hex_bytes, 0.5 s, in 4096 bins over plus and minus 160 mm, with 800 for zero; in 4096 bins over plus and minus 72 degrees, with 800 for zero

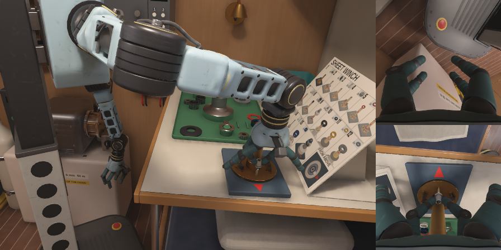R 205 408 566, 0 99 14, -100 0 -3, 112, tips 19 -92 115, 19 92 115, -19 12 131, -19 -12 131. L -320 895 1058, -19 98 -8, -60 -17 -78, 46, tips 19 31 131, 19 -31 131, -19 -31 131, -19 31 131. Base. Camera 1358, 2 47 88, 100 -5 0

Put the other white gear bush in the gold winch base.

8127F68A27F87FE801000800800800800800800800800800800800800800800800800800800955800800800800800800800800800800800800800800800
